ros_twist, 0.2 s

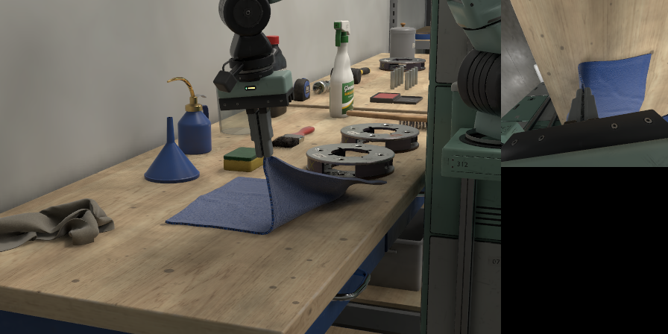R 449 -464 139, -11 9 -99, 10 -99 -10, 2. Camera 1663 27 432, -89 -38 -24, -39 92 -2

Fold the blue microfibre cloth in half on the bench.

twist: {linear: {x: 0.014, y: -0.163, z: -0.015}, angular: {x: 0.15, y: 0.00, z: 0.66}}
gripper: {position: 0.003}
